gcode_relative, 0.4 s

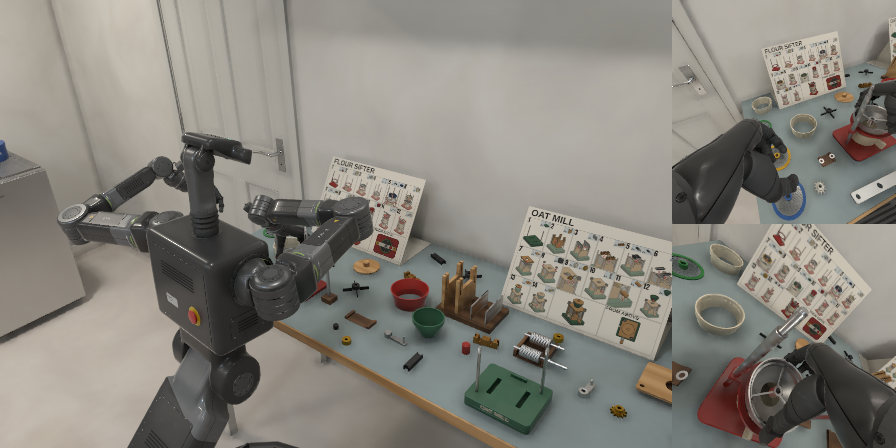R 379 146 119, -2 -1 -100, 100 -3 -2, 96, tips 15 -13 122, 21 103 125, 4 102 126, -13 97 122, -28 98 106. L 297 441 213, 0 -47 -88, -100 0 0, 21, tips 15 -22 124, 16 -73 125, 6 -43 75, -10 -40 66, -22 -39 60. Base. Camera -560 -1044 991, 61 64 -46, 70 -71 -6

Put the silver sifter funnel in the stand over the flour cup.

T1 G91 G1 X-0.5 Y-0.5 Z-8.6 A0.0 B0.0 C0.0 S85.9
T1 M100 (thumb) -1.4 -1.0 -1.1
T1 M100 (index) 1.0 0.9 -0.9
T2 G91 G1 X0.0 Y0.0 Z0.0 A0.0 B0.0 C0.0 S21.5
